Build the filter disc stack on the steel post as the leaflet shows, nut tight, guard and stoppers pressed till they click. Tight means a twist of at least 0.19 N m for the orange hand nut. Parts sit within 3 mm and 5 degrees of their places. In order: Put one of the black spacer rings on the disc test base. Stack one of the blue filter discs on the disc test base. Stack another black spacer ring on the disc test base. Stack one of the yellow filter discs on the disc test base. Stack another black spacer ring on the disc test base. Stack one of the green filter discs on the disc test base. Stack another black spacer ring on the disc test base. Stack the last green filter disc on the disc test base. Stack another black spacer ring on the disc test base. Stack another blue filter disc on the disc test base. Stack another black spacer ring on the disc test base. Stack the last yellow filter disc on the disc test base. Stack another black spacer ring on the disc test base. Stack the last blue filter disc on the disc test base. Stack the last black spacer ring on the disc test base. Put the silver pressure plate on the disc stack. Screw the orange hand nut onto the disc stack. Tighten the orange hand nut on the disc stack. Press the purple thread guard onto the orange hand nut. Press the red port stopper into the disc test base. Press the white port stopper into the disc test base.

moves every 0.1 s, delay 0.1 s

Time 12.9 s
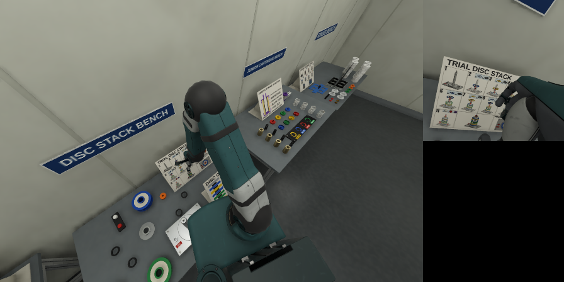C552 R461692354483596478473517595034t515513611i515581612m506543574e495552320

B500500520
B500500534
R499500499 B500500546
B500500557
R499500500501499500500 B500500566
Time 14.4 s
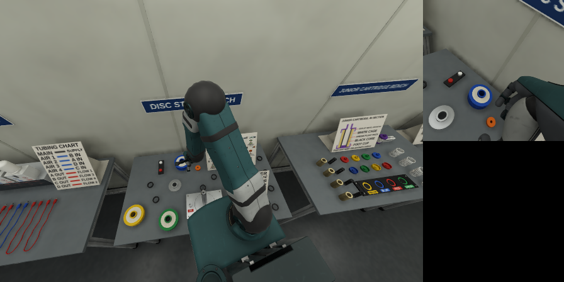C552 R461692354483596478473516595034t515513611i515581612m506543574e495552320

B500500515
R501500501 B496500506
B486500506
B472500512
B458499520
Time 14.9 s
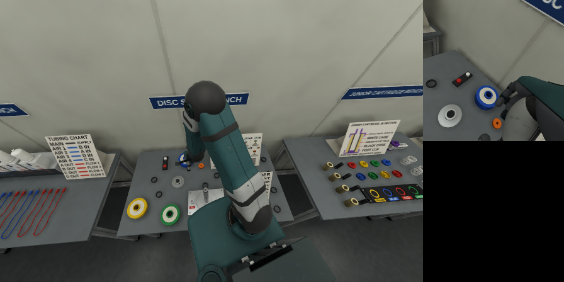C552 R461692353483596478473517595034t515513611i515581612m506543574e496552319

R501498495 B448499527
B441498530
B438498530
B437498529
B439498528
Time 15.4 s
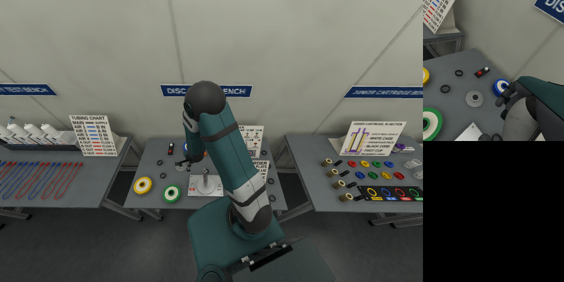C552 R461692354483596478473516595034t515513611i515581612m506543574e496552320

B445499526
B455499520
B467499515
R500501503 B481500509
hold
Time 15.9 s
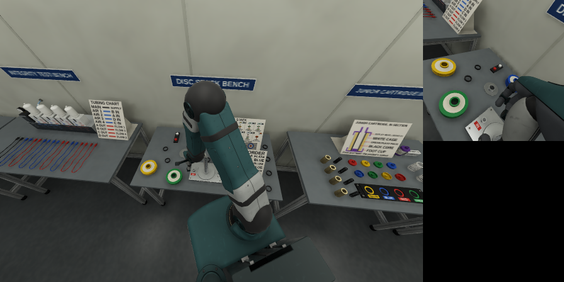C552 R461692355483596479473516595034t515513611i515581612m506543574e495552321

hold
hold
hold
hold
hold
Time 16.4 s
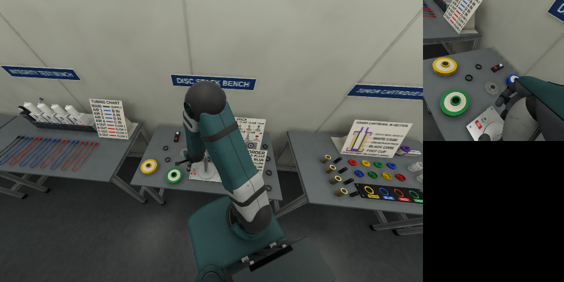C552 R461692354483596479473516595034t515513611i515581612m506543574e495552321

hold
hold
R500502500
R500506499e500506500
R500511500e501511499
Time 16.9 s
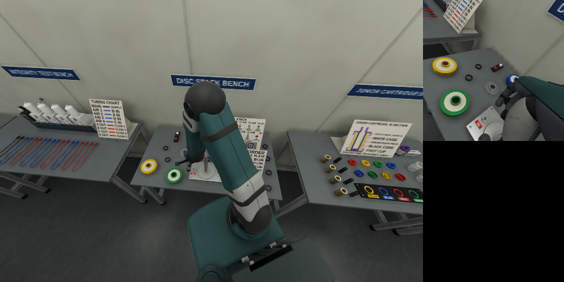C552 R461692354483596479473516595034t515513611i515581612m506543574e495553321

R500515500e501516499
R500519500e500519500
R500523500e499523502
R500527501e497526504
R500525501e498524503
